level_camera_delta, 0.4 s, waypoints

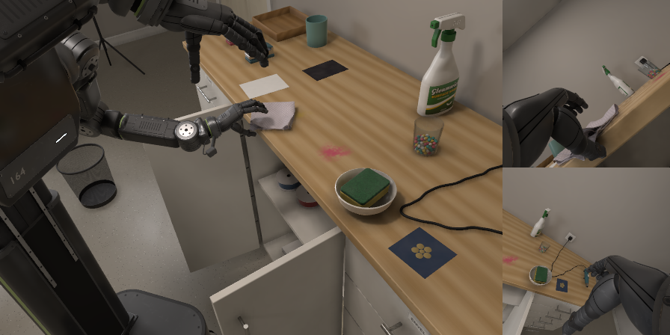R -66 259 538, 17 98 2, 98 -17 9, 81, tips 13 -10 103, 18 89 104, 3 90 105, -11 90 102, -24 88 86. L -63 658 985, 81 53 26, -50 85 -17, 66, tips 12 0 105, 18 -79 105, 3 -79 105, -11 -79 102, -23 -80 90. Camera 1562, -8 64 76, 99 13 0

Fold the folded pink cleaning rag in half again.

R500500500500500500500t500500500i500500500m500500500r500500500l500500500 L498483507500500500501t500500500i500500500m500500500r500500500l500500500
